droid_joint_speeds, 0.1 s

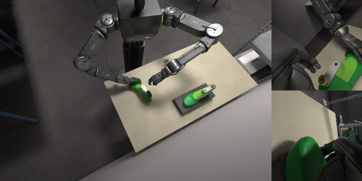R joints 74 46 -129 111 -8 4 13, 355 -65 31, 45 36 -82, -54 84 7, 81, tips 11 -13 102, 18 90 104, 3 89 105, -11 84 102, -23 83 89. L joints 105 42 -115 115 104 -36 -17, 441 49 243, 1 0 -100, -17 99 0, 46, tips 13 -10 104, 20 -68 105, 5 -69 105, -8 -34 55, -18 -33 50. Torso joints 846. Base. Camera 811 -182 1099, -35 10 -93, 18 98 3

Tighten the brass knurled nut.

[0.36, 0.24, -0.26, 0.40, 0.00, -0.05, 0.03, 0.00, 0.005, -0.035, -0.021, 0.000, 0.028, -0.018, 0.000, 0.033, -0.020, 0.000, 0.052, -0.015, 0.001, 0.038, -0.022, 0.18, 0.33, 0.02, 0.32, 0.04, -0.16, 0.01, 0.43, 0.000, 0.000, 0.000, 0.000, 0.000, 0.000, 0.000, 0.000, 0.000, 0.000, 0.000, 0.000, 0.000, 0.000, 0.000, 0.000, 0.000, 0.000, 0.00]
